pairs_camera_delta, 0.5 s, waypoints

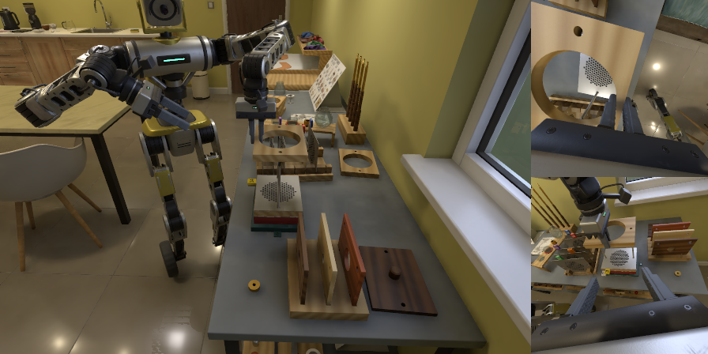R -210 -151 753, 78 40 48, 23 54 -81, 75. L -26 -113 875, 0 84 55, -100 -1 2, 13. Base. Camera 653, 0 -84 -55

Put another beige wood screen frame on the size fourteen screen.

R: position x=+0 y=+0 z=+0 rotation rx=+0.0 ry=+0.1 rz=-0.1 | L: position x=+0 y=+86 z=+58 rotation rx=-0.1 ry=+0.2 rz=-0.2 grip=-12 | base forward=+0 left=+0 turn_left=+0.0
